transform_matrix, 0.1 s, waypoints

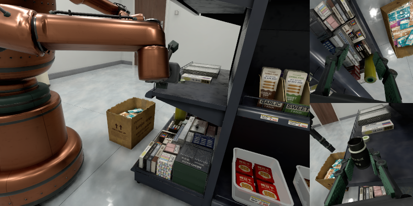R 713 221 646, -12 94 -32, 99 13 0, 37. L 512 411 589, 16 17 -97, -72 69 0, 65. Camera 906 -386 802, -36 85 -40, 91 41 5
right matrix: -0.036 0.992 -0.120 0.713 0.313 0.126 0.941 0.221 0.949 -0.003 -0.315 0.646; gripper: 0.037
left matrix: -0.671 -0.723 0.162 0.512 -0.704 0.690 0.165 0.411 -0.232 -0.003 -0.973 0.589; gripper: 0.065

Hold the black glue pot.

right matrix: -0.046 0.991 -0.123 0.713 0.316 0.131 0.940 0.222 0.948 0.005 -0.319 0.646; gripper: 0.000
